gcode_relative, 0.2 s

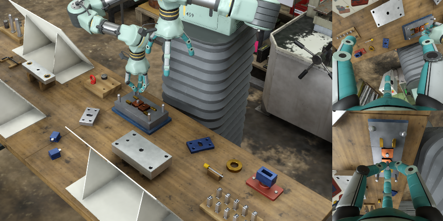R 354 -120 137, 0 0 -100, -80 60 0, 7, tips 0 -11 146, 10 6 147, -10 6 147. L 478 111 430, 0 0 -100, 0 -100 0, 142, tips 0 82 147, 71 -41 147, -71 -41 147. Camera 1532 830 1243, -64 -44 -63, -57 82 1

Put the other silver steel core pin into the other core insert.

T1 G91 G1 X3.6 Y14.0 Z-15.9 A0.0 B0.0 C0.0 S0.0
T2 G91 G1 X-0.1 Y0.4 Z0.0
